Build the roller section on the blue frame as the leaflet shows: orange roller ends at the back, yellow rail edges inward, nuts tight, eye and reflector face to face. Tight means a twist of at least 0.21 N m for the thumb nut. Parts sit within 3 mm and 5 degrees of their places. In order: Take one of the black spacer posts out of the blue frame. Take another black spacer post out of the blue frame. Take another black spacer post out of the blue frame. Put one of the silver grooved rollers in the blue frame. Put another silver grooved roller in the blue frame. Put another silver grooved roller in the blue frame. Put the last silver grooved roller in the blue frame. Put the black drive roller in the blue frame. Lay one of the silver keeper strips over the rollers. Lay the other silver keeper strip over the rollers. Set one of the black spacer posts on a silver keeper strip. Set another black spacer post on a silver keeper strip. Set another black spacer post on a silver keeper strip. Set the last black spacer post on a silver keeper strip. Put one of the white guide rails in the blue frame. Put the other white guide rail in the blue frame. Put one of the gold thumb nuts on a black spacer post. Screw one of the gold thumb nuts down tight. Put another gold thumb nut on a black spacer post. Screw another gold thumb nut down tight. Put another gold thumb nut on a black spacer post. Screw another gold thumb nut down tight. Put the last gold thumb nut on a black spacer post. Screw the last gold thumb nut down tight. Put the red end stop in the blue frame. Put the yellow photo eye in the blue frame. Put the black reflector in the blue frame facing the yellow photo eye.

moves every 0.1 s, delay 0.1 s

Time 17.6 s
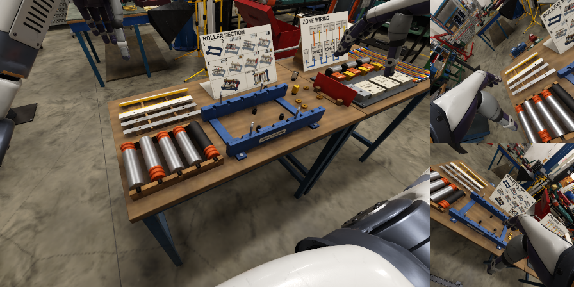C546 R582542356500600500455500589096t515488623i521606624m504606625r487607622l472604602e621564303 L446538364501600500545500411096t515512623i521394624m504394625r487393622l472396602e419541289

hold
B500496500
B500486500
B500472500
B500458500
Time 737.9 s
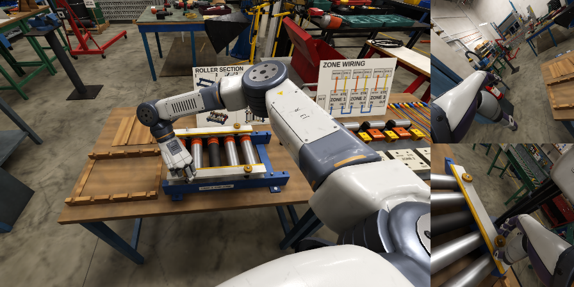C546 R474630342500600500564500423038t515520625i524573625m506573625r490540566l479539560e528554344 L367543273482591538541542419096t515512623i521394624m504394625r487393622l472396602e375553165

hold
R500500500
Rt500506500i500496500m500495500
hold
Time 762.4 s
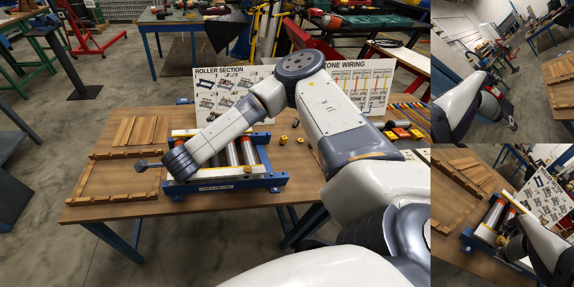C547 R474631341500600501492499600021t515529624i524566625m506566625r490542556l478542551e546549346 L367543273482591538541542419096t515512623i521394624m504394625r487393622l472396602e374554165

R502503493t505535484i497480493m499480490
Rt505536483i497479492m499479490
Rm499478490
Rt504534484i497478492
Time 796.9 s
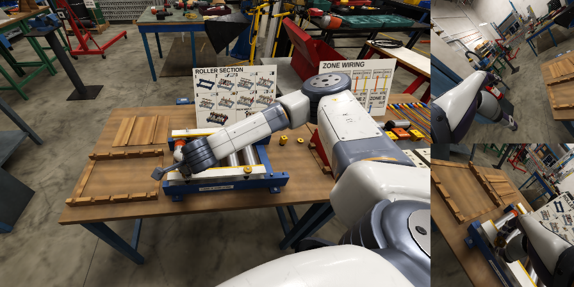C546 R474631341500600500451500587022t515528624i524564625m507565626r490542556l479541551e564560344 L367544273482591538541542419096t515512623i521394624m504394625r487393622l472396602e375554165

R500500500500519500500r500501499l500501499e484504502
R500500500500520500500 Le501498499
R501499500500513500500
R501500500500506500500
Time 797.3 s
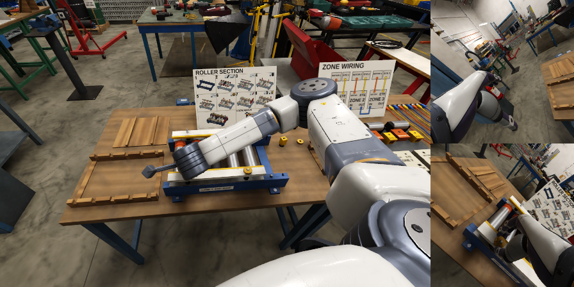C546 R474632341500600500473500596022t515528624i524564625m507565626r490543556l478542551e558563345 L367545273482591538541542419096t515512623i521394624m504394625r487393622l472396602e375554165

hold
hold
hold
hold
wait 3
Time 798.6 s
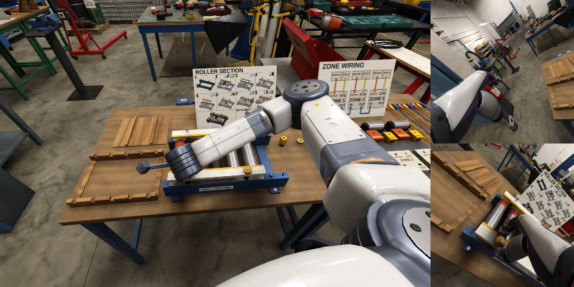C546 R474632342500600500489500599022t515528624i524564626m507565626r490543556l478542551e554565345 L367545273482591538541542419096t515512623i521394624m504394625r487393622l472396602e375555165

R500500500500513500500
hold
hold
hold
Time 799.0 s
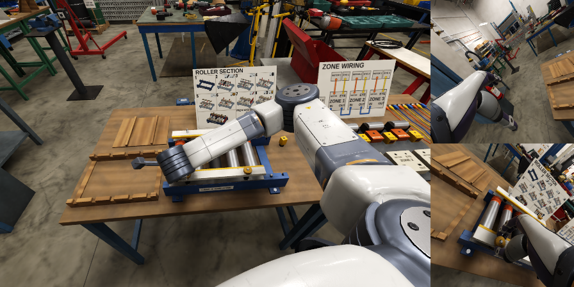C546 R474633342500600501504499600022t515528624i524564626m507565626r490543556l478542551e550567345 L367545273482591538541542419096t515512623i521394624m504394625r487393622l472396602e375554165

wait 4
R500500500499508500500
R500500500499515500500
R500500500500520500500e483505499
R500500500500519500500e482500500
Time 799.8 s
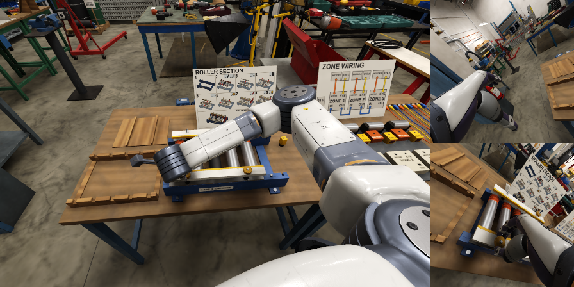C546 R474633342500600500513500599022t515528624i524564626m507565626r490543556l478542551e548568345 L367545273482591538541542419096t515512623i521394624m504394625r487393622l472396602e375554165

R500499500500513500500
hold
hold
hold
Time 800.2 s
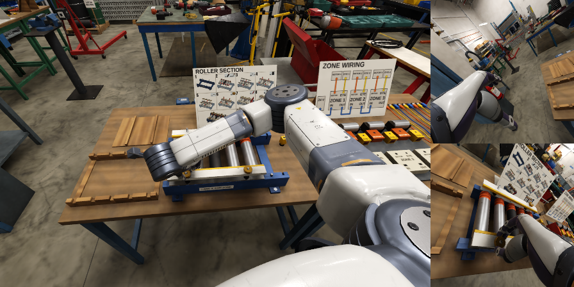C547 R474631342500600500531500595022t515528624i524564625m507565626r490543556l478542551e543568345 L367544273482591538541542419096t515512623i521394624m504394625r487393622l472396602e375554165

hold
hold
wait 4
R500500499500507500500e492494500
R500500499500514500500e486490500
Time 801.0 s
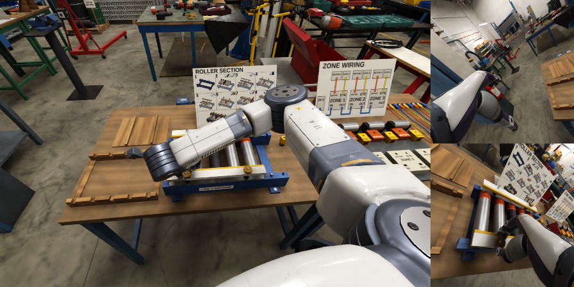C547 R474632342500600500531500595022t515528624i524564626m507565626r490543556l478542551e543568345 L367544273482591538541542419096t515512623i521394624m504394625r487393622l472396602e375554165

R499499500500517500500e483488500
R499499500500518500500t504525492m499485494e484489500
R500499499500518500500e484489500
R500499499500517500500e485489499
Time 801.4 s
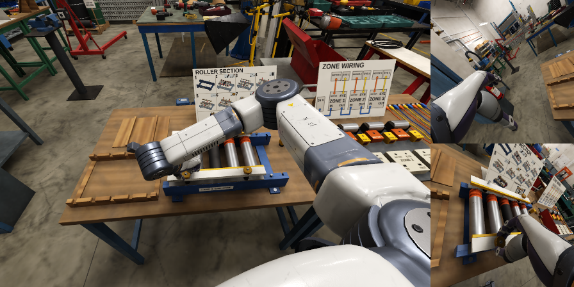C546 R474632342500600500553500585022t514528624i524564626m507565626r490543556l478542551e537564345 L367545273482591538541542419096t515512623i521394624m504394625r487393622l472396602e375554165

R499499499500511500500
hold
hold
hold
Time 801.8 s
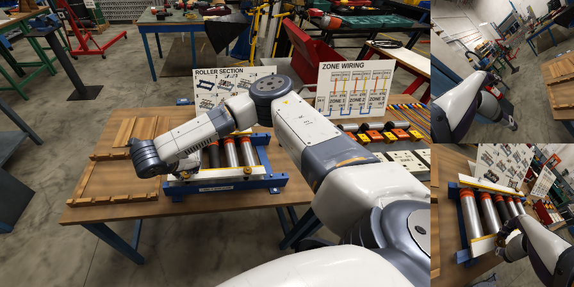C547 R474632342500600501563500578022t515528624i524564626m507565626r490543556l478542551e533562344 L367545273482591538541542419096t515512623i521394624m504394625r487393622l472396602e375554165

hold
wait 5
R499500499500506500500e495495500
R499500499500513500500e490490499
R499500500500517500500e487488498
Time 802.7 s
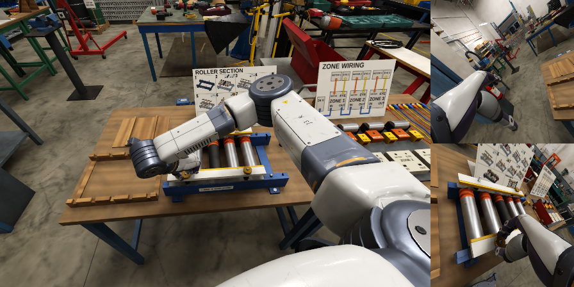C547 R474632342500600501565500576022t515528624i524564626m507565626r490543556l478542551e532561344 L367545273482591538541542419096t515512623i521394624m504394625r487393622l472396602e375554165

R499500500499518500500e488488498 Le500500500
R499500500499518500500e488489498
R499500500500517500500e489490498
R499500500500511500500
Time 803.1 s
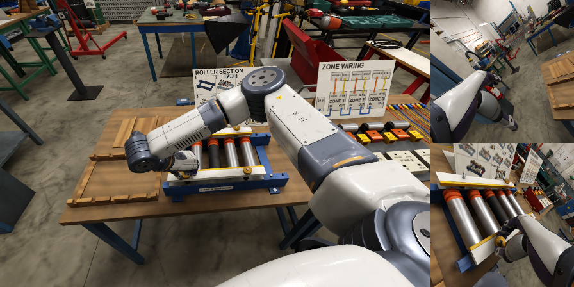C546 R474632342500600500581500558022t515528624i524564626m507565626r490543556l478542551e528557344 L367545273482591538541542419096t515512623i521394624m504394625r487393622l472396602e375555165

hold
hold
hold
hold
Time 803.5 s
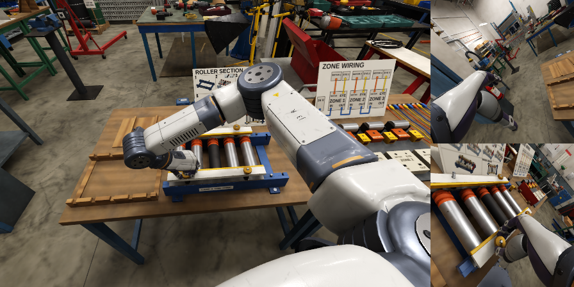C547 R474632342500600500587500550022t515528624i524564626m507565626r490543556l478542551e526555343 L367545273482591538541542419096t515512623i521394624m504394625r487393622l472396602e375555165

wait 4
Rt503520494i498490497m499488495
Rt501508498i499496499m500495498
Rt500499500i500501500m500501500
Rt500497500i500503500m500503500
Rt500495500i500505500m500504500
Rt501492499i500509499m500508499r500499502l500499501
Rt501494500r500498506l501498505
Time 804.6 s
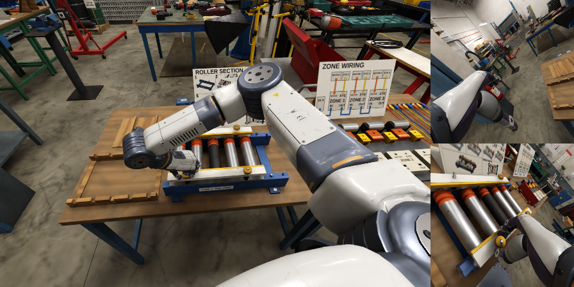C546 R474632342500600500586500550030t514524624i524569626m506570626r490543556l478542551e526555343 L367545273482591538541542419096t515512623i521394624m504394625r487393622l472396602e375555165

Rt500497500i500504500m500504499r500499505l500498504
Rm499500500r500499503l501498506
R501500500500493500500t500501500m500499500r500498504l500499504
R501500500500483500500i500499500m500499500l500500504
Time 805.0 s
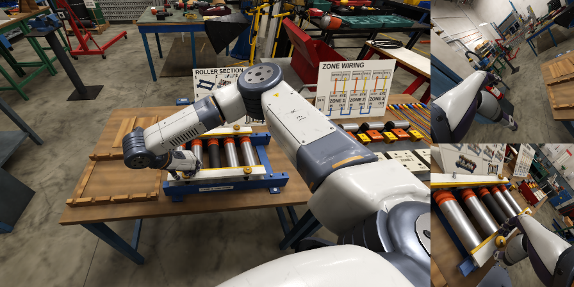C546 R474632342500600500586500551040t515519624i524574625m506575625r490541561l479539556e526555343 L367545273482591538541542419096t515512623i521394624m504394625r487393622l472396602e375555165

R501500500500471500500l500500502e509487502
R501500500500462500500r500500502 Le500499500
R501500500500453500500
R501499500500446500500r500501501
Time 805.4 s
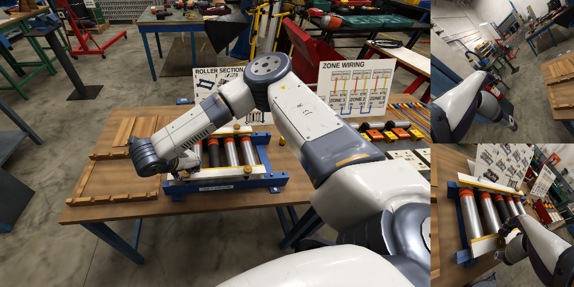C547 R474632342500600500557500582039t515520624i524574625m506574625r490539565l479539559e529551344 L367544273482591538541542419096t515512623i521394624m504394625r487393622l472396602e375555165

R501501500500442500500r500501501e538481504
R500499501500441501500
R500500500500441501500e555491500
R501500500500441500500e561502498 Le500501501
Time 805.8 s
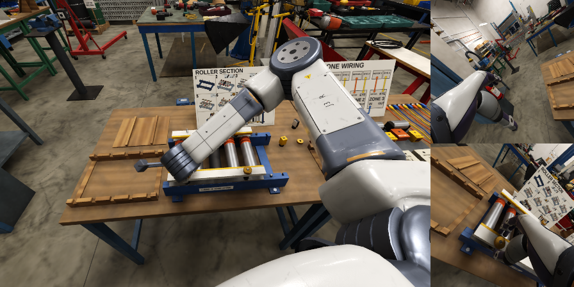C546 R474632342500600500482500598039t515520624i524574625m506574625r490540566l479539559e543544345 L367545273482591538541542419096t515512623i521394624m504394625r487393622l472396602e375555165

R501500500500447500500e557508496
R501499501500455501500e547508494
R501500501499465501500 Le500500499
R500499502500475501500e521502496
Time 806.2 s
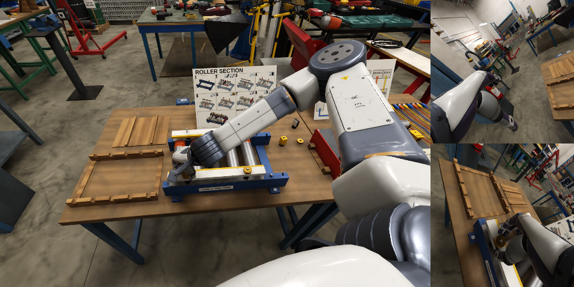C546 R475632341501600501423500564039t515520624i524574625m506574625r490540566l479539559e563544344 L367544273482591538541542419096t515512623i521394624m504394625r487393622l472396602e374554165

R499498502500486501500
R500502500
hold
hold
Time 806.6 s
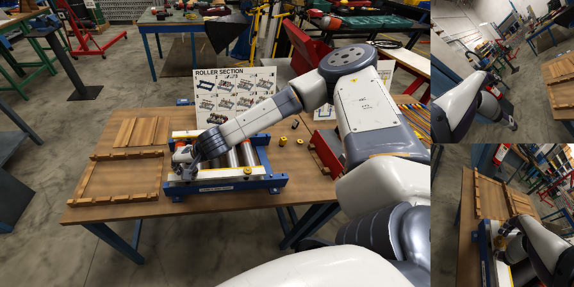C546 R475633342500600501413500550039t515520624i524574625m506574625r490540566l479539559e569546343 L367546273482591538541542419096t515512623i521394624m504394625r487393622l472396602e375555164

hold
Rt500504500i500495500m500495500
hold
Rt500504500i500495500m500495500
Rt500504500i500495500m500495500
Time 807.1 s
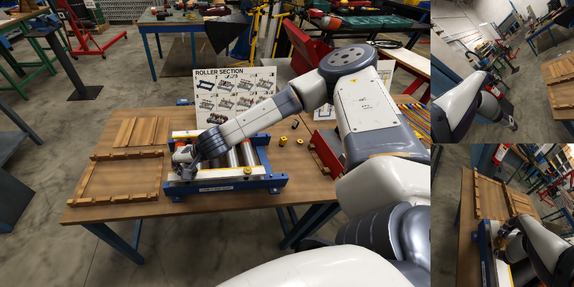C546 R475633342500600500413500550031t515523624i524569625m506570625r490540566l479539559e569546343 L367545273482591538541542419096t515512623i521394624m504394625r487393622l472396602e375555164

Ri500495500m500495500
Rt500504500i500495500m500495500
Rt500499500i499499500m500495500
Rt500503499i499497499m500499499
Rt501514497i498492498m500495498r500500498l500500499
Rt502520495i499490497m500493497r500500497l501500497
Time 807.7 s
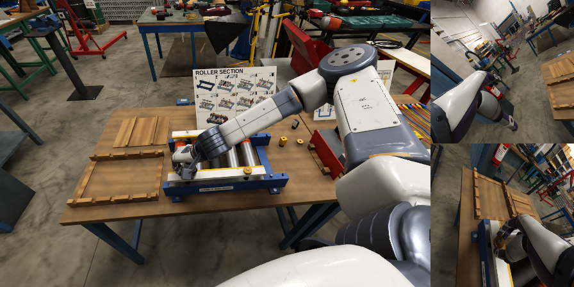C546 R475633342500600500414500550025t515525624i524566626m506565625r490540566l479539559e569546343 L367545273482591538541542419096t515512623i521394624m504394625r487393622l472396602e375555164

Rt502518495
Rt502518495i499489497m499492497r500500497
Rr500500497l501501498
Rl501501498
